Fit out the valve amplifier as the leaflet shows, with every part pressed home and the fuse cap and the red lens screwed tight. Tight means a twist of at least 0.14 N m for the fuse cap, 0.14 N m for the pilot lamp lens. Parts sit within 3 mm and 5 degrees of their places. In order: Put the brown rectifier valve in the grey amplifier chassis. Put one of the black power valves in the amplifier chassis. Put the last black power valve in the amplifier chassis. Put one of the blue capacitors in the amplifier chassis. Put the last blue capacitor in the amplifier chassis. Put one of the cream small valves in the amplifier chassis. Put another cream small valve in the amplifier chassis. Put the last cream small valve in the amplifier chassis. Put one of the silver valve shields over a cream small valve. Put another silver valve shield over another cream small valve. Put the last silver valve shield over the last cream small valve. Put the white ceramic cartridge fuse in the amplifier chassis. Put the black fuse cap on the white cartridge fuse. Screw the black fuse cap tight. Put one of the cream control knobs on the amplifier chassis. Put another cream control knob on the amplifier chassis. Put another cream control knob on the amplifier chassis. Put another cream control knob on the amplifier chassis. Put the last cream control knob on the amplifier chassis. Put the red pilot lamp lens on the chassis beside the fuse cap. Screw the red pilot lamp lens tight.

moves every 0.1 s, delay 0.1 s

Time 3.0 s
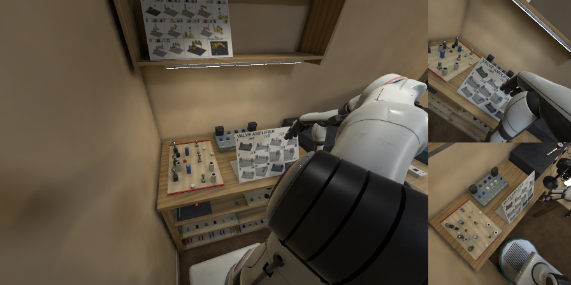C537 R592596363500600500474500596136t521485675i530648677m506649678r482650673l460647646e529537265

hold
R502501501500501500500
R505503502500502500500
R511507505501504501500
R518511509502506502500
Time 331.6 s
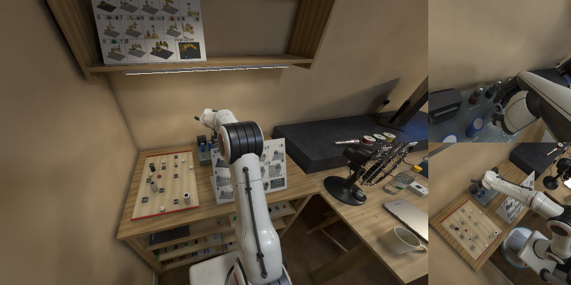C538 R507651451498600508563495577023t520544676i534588678m509588677r485561580l469559572e515556321

R500501499
R500501499
R501501499t504531490m500487495
R501501499
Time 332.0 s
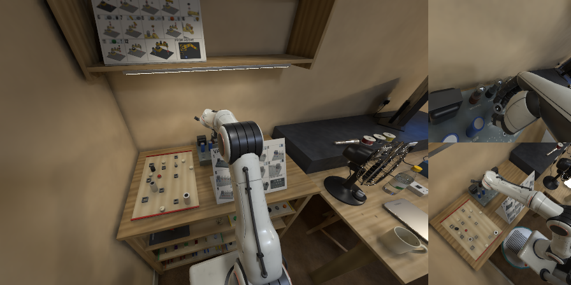C538 R507651451498600508563495577023t520544676i534588678m509588677r485561580l469559572e515556321

R501502499
R500499499
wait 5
Rt505531489
R501500499
R501502499
R501503499
R500504499
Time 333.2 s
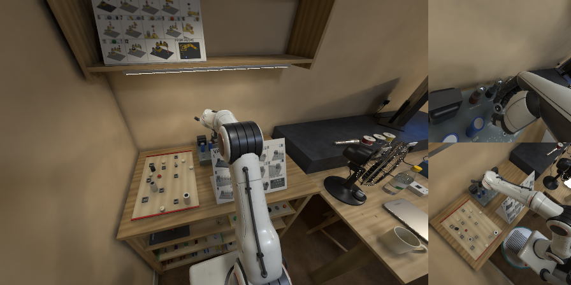C538 R506651452498600508563495577023t521544676i534588678m509587678r485561580l469559572e513556322

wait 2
R501502499
hold
R501501500
R501500499
R501500497
R501500498
R500499499
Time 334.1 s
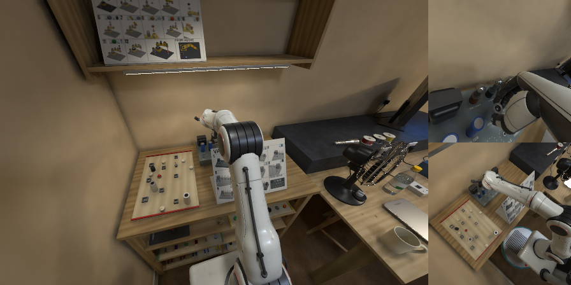C538 R507651451498600508563495577023t521544676i534589678m509588678r485561580l469559572e515556321

R499500499
R500501498
R500502498
hold
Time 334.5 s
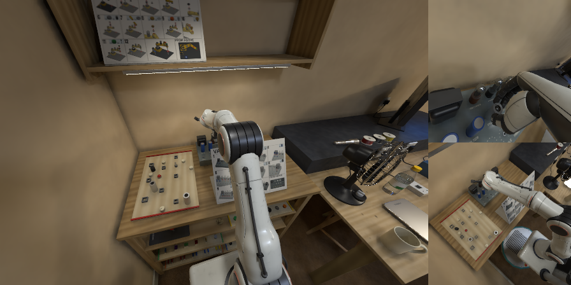C538 R506651452498600508563495577023t521544676i534589678m509588678r485561580l469559572e513556322

R499503498
hold
R499502499
hold
Rt506531489i496481493
hold
R500503499
R500504499
hold
R499503500
R500502500
R500501500
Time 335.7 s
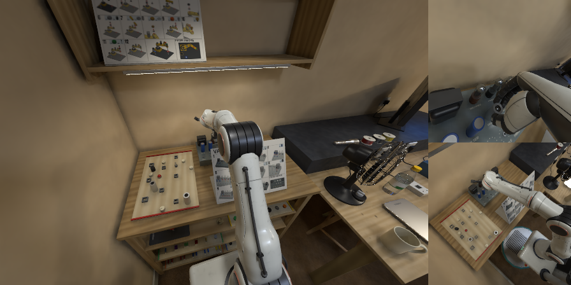C538 R506651453498600508563495577023t520544676i534588678m509587677r485561580l469559572e513557323

R501500501
R501500500
R501501499
R501502499
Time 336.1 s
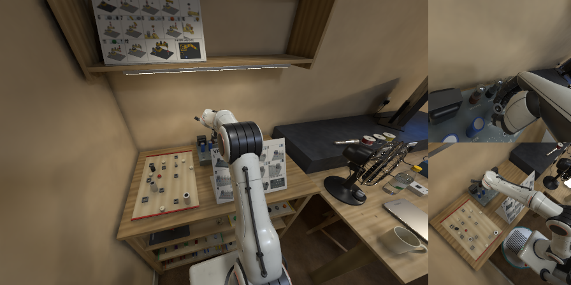C538 R507651452498600508563495577023t520543676i534588678m509587677r485561580l469559572e515557322

hold
R501503499
R501502499
R503501499
R503501498
hold
R503500497
R502500498
R502501499
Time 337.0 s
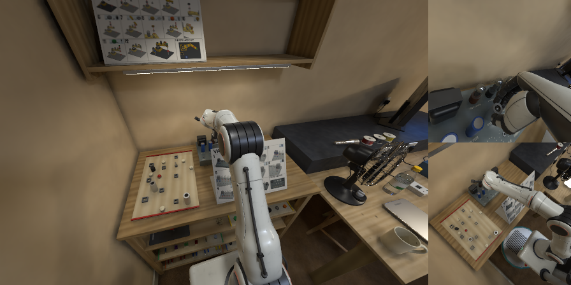C538 R508651451498600508563495578023t521543676i534588678m509587677r485561580l469559572e515556321

R501502499
R501503499
R502504499
hold
R501502497
R501502496
R502502497
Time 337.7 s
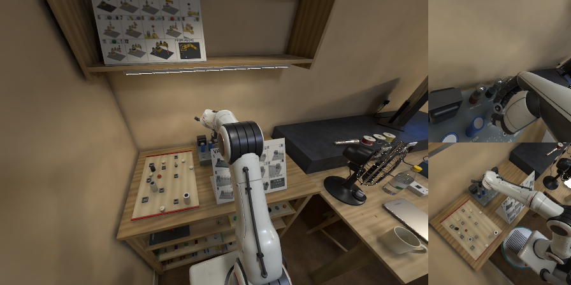C538 R506651452498600508563495578023t521544676i534588678m509587677r485561580l469559572e513556322

R501500497
R500501498
R500502498
R500503498
R500504499
hold
R499503498
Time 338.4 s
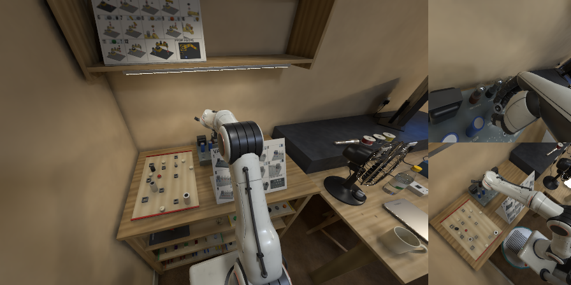C538 R506651452498600509563495577023t521544676i534588678m509587678r485561580l469559572e513556322

R498502498
hold
R498501499
hold
Rt507531489
R499502499
R500502499
R500503499
hold
R499502500
R498501501
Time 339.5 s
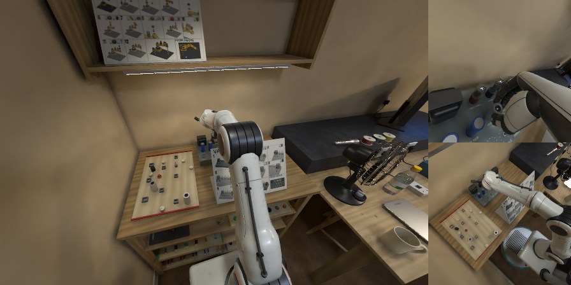C538 R506651453498600508563495577023t521544676i534588678m509587678r485561580l469559572e513557323

hold
R500500501
R500500500
R500501499
hold
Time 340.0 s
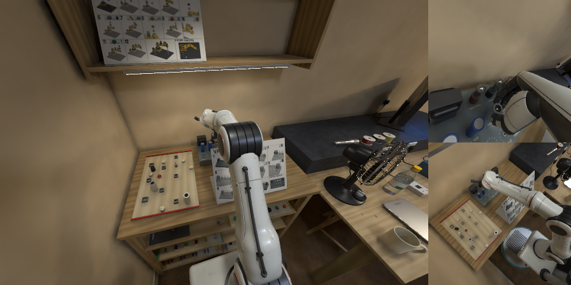C538 R507651452498600508563495577023t521543676i534588678m509587677r485561580l469559572e514557322

R500502499
hold
R501502500
R502501500
hold
R502500500
R502499499
R502500499
R502501499
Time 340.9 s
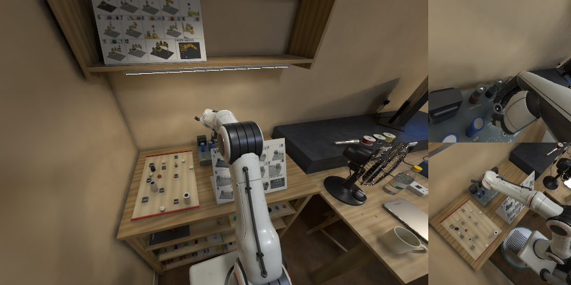C538 R508651452498600508563495578023t521543676i534588678m509587677r485561580l469559572e515557322

R501502499
hold
R502503499
R503502499
R503501497
hold
R502500498
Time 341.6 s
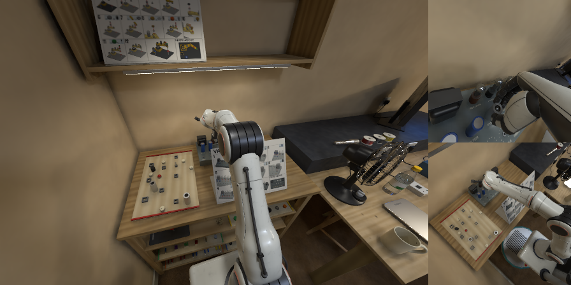C538 R508651451498600508563495578023t522544676i534588678m509587677r485561580l469559572e515556321

R502500497
R502501498
R501502498
R501503499
hold
R501504498
R501503498
R500502498
R499502498
R500501498
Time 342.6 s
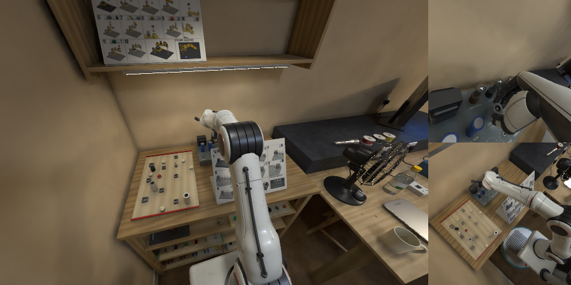C538 R506651452498600508563495578023t521544676i534589678m509587677r485561580l469559572e513556322

R500500499
R500501499
R499500498
R500499498
R500500499
R499502499
hold
R499503499
R500504499
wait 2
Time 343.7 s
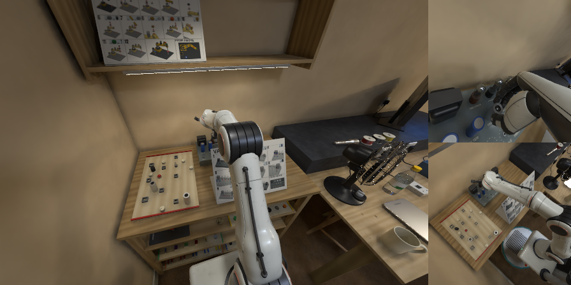C538 R506652453498600508563495577023t521544676i534588678m509587678r485561580l469559572e513556323

R499502499
hold
R500502499
R500500499
hold
R499500499
R500499499
R500500499
R500501499
R499502499
R500502499
R500503499
R500502499
R500501499
hold
R500500498
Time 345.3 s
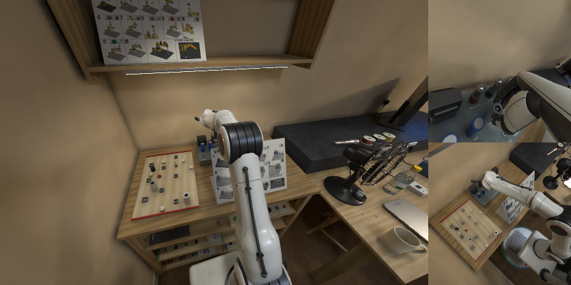C538 R506651452498600508563495577023t521544676i534589678m509587678r485561580l469559572e513556323

hold
R499500499
R499499499
R500498498
R499500498
R499501498
R500503499
hold
R500504499
hold
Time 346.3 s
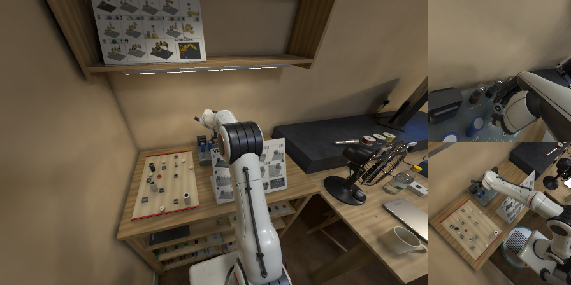C538 R506652452498600508563495577023t521544676i534589678m509587678r485561580l469559572e513556323

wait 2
R500503499
R499502499
hold
R499500499
hold
R499500500
R499499500
hold
R499501499
hold
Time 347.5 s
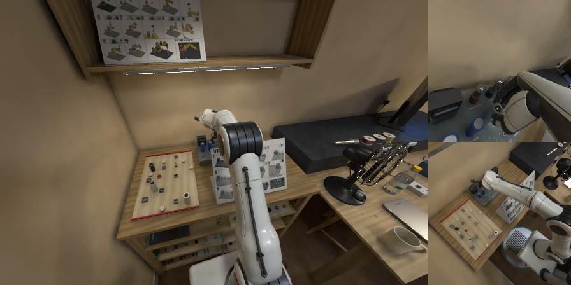C538 R507651452498600508563495577023t521544676i534588678m509587678r485561580l469559572e514557322

R500502498
R500503498
hold
R500502499
R500501500
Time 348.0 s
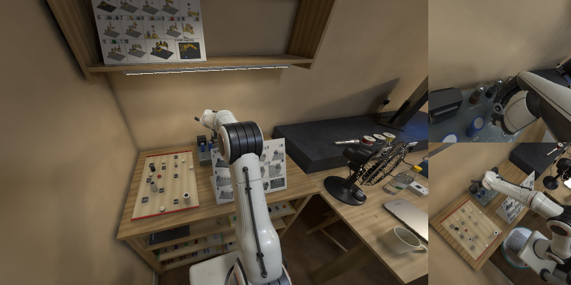C538 R506651452498600508563495577023t521544676i534589678m509587678r485561580l469559572e513556323

hold
R500501499t507532489i497482494
R501500499
R500500500
R501499500
R501499499
R501500499
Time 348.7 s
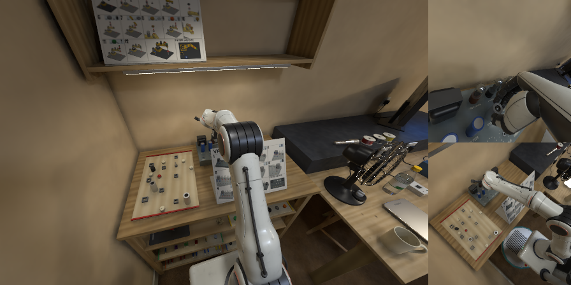C538 R507651451498600508563495577023t521544676i534589678m509587678r485561580l469559572e515557322

R501501499
R501502499
hold
R501503500
R501503499
R501501498
hold
hold
R501500499
hold
R502499499
R502498499
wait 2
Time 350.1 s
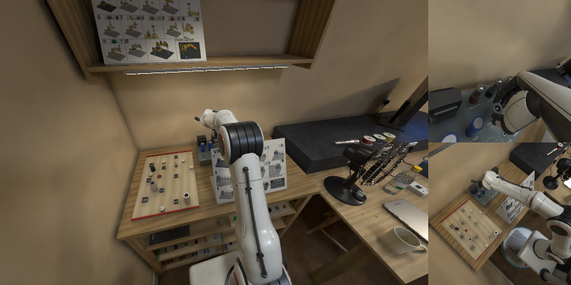C538 R508651451498600508563495578023t522544676i534589678m509587678r485561580l469559572e515556321

hold
hold
hold
R501497499
hold
hold
R501496499
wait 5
R501499499500500500500
hold
hold
hold
R501499499500500500500
hold
hold
Rt505532489m499489496
Rt503523493i498487496m499492497
Rt501507498i499496499m500498499l500501500
Rt500499500i500501500m501500500l500500501
Rt500499500i500501500m501501500l500499500
Rt500499500i500502500m500502500l501499500
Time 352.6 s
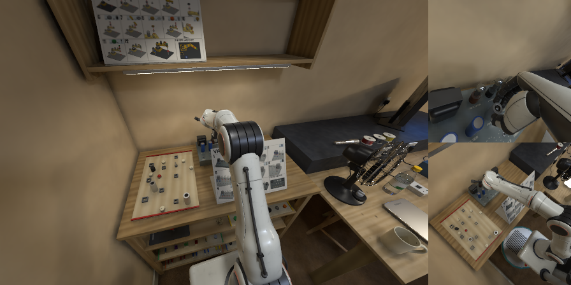C538 R508651451498600508562495578024t522543676i534589678m509588678r485561580l469560572e515556321

Rt500498500i500502500m500503500
Rt500496500i499504500m500506500r500499502l501500502
Rm500505500r501496505l501499504
Rt500498500r501497509
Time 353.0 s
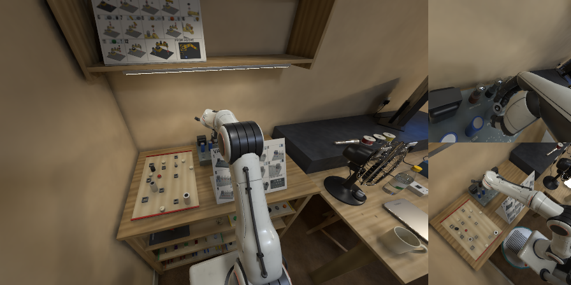C538 R508651451498600508563495578034t522538677i534594678m509593678r485560581l469559573e515556321

Rr500500506l501498507
Rt500501500r500500504l500499505
R500499499r500500503l500500504
R500498499r500500503l500500502
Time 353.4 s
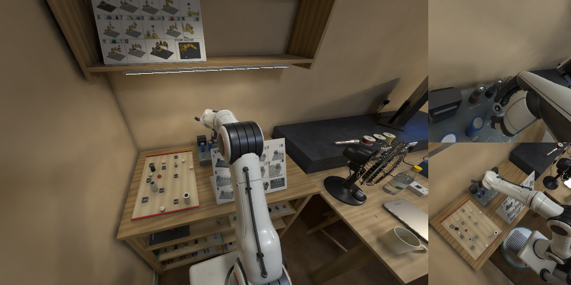C538 R508651451498600508563495578036t522538677i534595678m509595678r486558589l469557580e515556321

R500493499r500500503l501500502
R501486499501501500500r500500503l501500502
R501479499l501500502
R501477499r500499502l500499502
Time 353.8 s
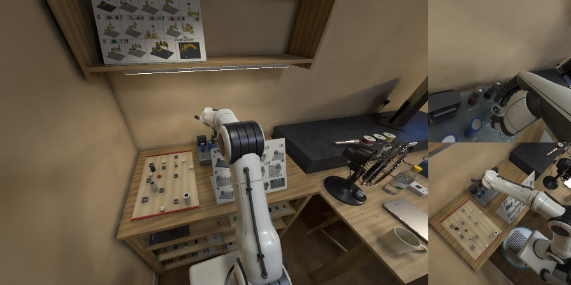C538 R508648451498600509563494577035t522538677i534595678m509595678r486558593l470557583e515556320

R500480499l500499501
R500487499
hold
hold
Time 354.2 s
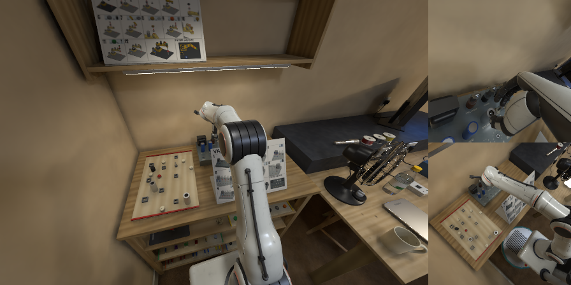C538 R508640451498600509563494577035t522538677i534595678m509595678r486557594l469556584e515554319

R501500499
hold
R500499498t500497500i500503500m500503500
R499498495t500491500i500508500m500508500
R496497490m500508500
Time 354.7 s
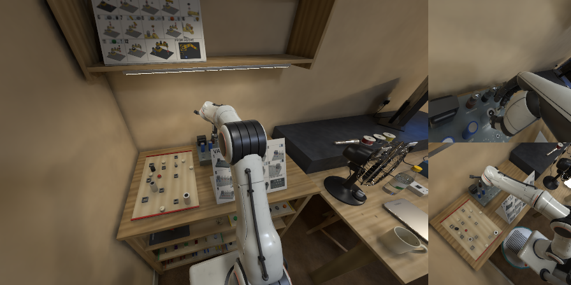C538 R507641451498600509563494577038t522537677i534597678m509596678r486557594l469556584e515554319

R491496481501499500500t500495500
R486496473502498499500
R483495466502498499500
R480495463501498499500
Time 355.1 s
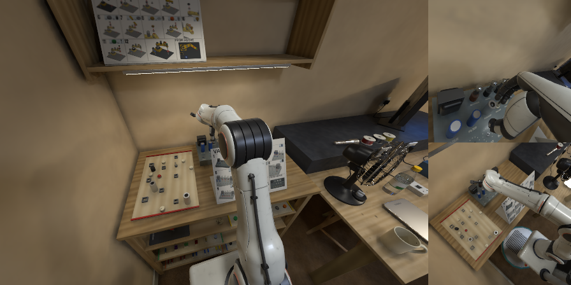C538 R501639443499599511562492578052t522530677i534603678m509603678r486557594l469556584e514550313

R477497464500498499500
R473499465499498499500
R471501467499498500500
R470502468499498500500
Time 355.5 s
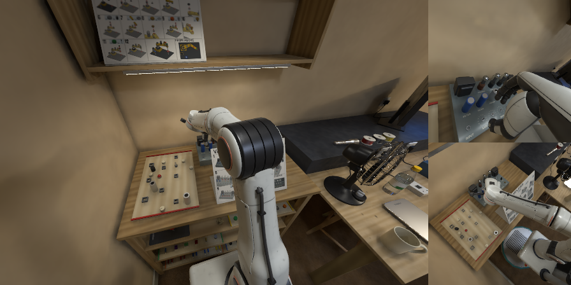C538 R494638429500599512559490580052t522530677i534603678m509603678r486557594l469556584e514544300

R470502469499498500500
R470501469499498500500
R470501468
R470502469498498501500
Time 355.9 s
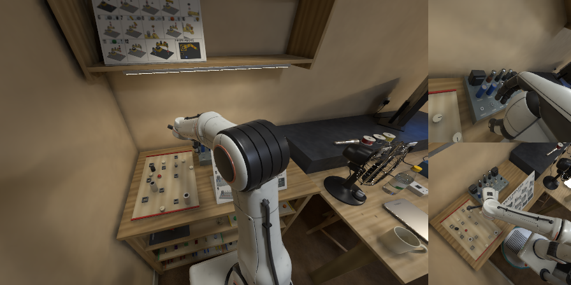C538 R481639416500599513557489581052t522530677i534603678m509603678r486557594l469556584e513541293

R469502469498497501500
R469502468
R471501467499498500500
R476502466499498500500
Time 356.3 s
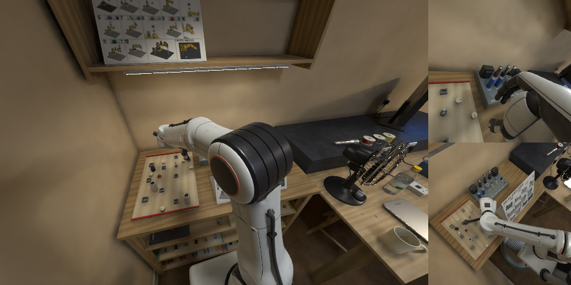C538 R465640400499599512555490583052t522530677i534603678m509603678r486557594l469556584e511540288

R485504463499498501500
R493505459499497501500
R500506457
R503506457499498500500
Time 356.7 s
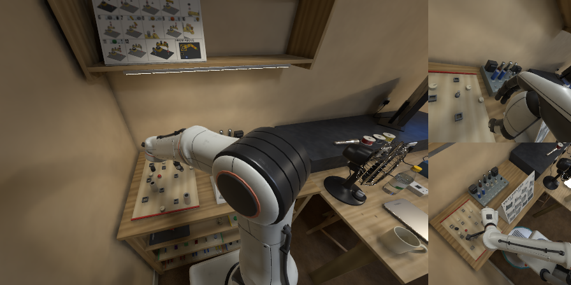C538 R460642384499599513552489585052t522530677i534603678m509603678r486557594l469556584e513538281

R505507457498498500500
R505507458498497500500
R505508458
R505510461498498500500
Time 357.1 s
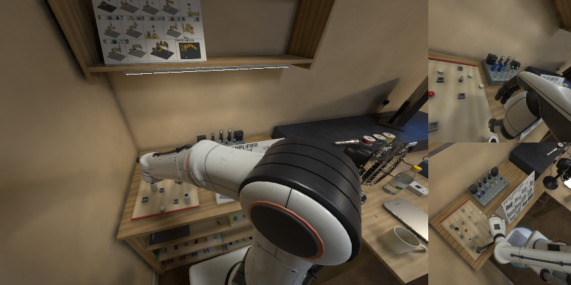C538 R462645370499599513549489586052t522530677i534603678m509603678r486557594l469556584e522536273

R505514468
R505516476
R504514485
R503509492
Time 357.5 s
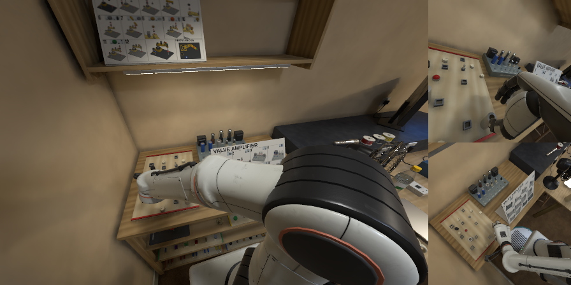C538 R464652355498599512548490587052t522530677i534603678m509603678r486557594l469556584e527536269

R502504497499500500500
hold
hold
hold
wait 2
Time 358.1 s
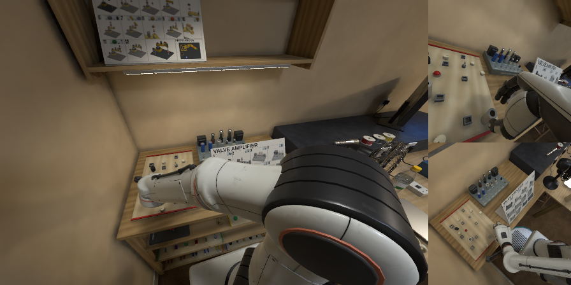C538 R464654353499599512547491588052t522530677i534603678m509603678r486557594l469556584e527536269

hold
R501500500
R501500501
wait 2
R501500500
R501502500
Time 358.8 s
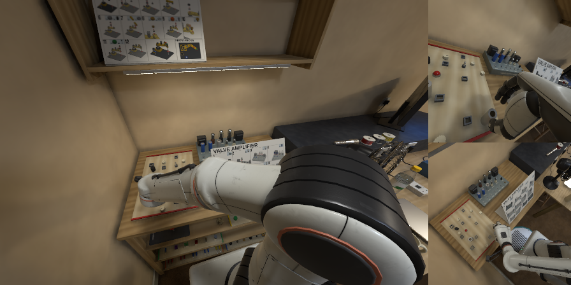C538 R464654354499599511547491588052t522530677i534603678m509603678r486557594l469556584e527536269

R501504500
R501509500
R501513499500499501500
R501514499
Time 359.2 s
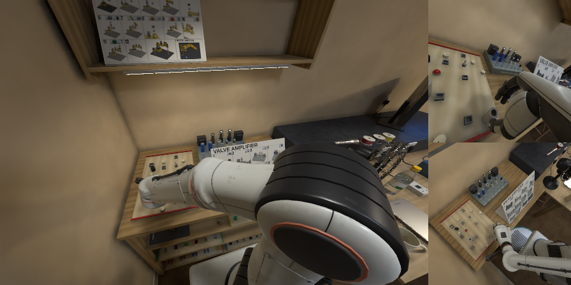C538 R464657354499599511547491588052t522530677i534603678m509603678r486557594l469556584e526536270

R501514499
R500511500
R500506500500500500500
R501502500
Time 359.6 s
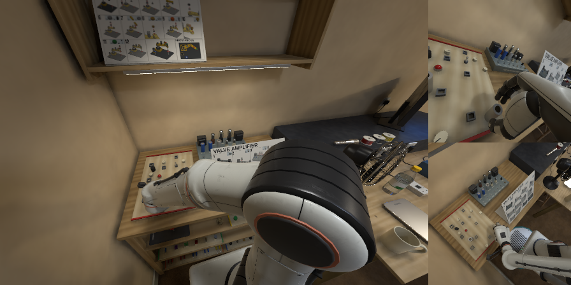C538 R464662353498599511547491588052t522530677i534603678m509603678r486557594l469556584e522536272

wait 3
R501499500
hold
hold
Rt500507500i500494500m500495500
hold
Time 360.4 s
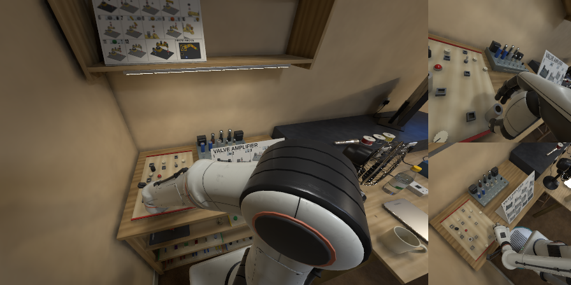C538 R464663354498599511547491588052t522530677i534603678m509603678r486557594l469556584e522536272

Rt500506500i500494500m500495500
Rt500505500i500494500m500495500
Rt500504500i500494500m500495500
Rt500504500i500494500m500495500
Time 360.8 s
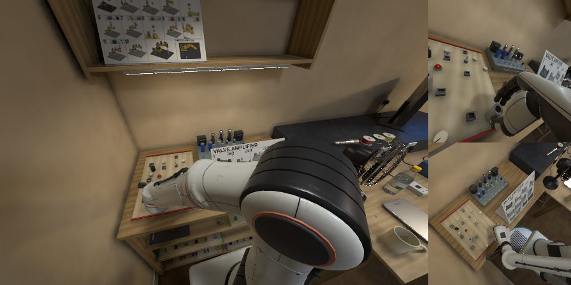C538 R464663354498599511547491588038t522537677i534595678m509597678r486557594l469556584e522536272

Rt500504500i500494500m500495500
Rt499505500i500494500m500495500
Rt499500500i500498500m500495500
Rm500495500
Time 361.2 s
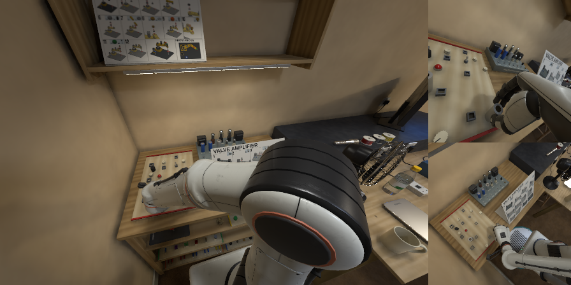C538 R464663354498599511547491588028t521541677i534589679m509591678r486557594l469556584e522536272

Rt501506498i499496498m500499499r500500499
Rt501508498r500500496l501500497
Ri500496499
Rt501506499r500500496l501501496
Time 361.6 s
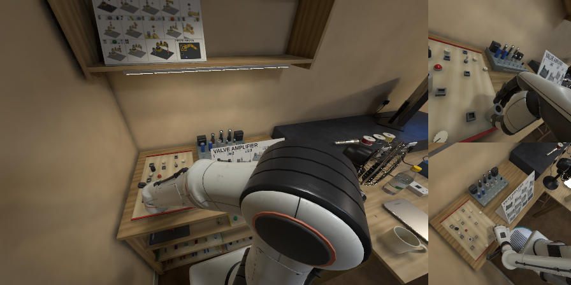C538 R464663354498599511547491588026t521541677i534588678m509590678r486557592l470556583e522536272

Rm500498499r500501497l500501497
Rr500501497l500501497
hold
R501499500t502512498i498494499m499496499r499501498
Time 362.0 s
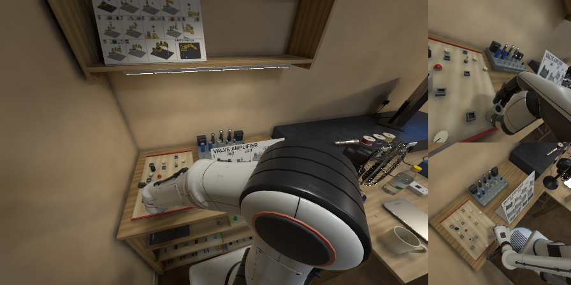C538 R464663354498599511547491588026t521541677i535588678m509590677r486558587l470557579e522536272

R501498500t502520494i498490497m499492497r499501498l500500499
R501496500t503529491i497485495m499488495r500501497l500501497
R501495500i497484495m500488495r500501496
R501493500t503528491i497484495m500487495r500501496l501501497
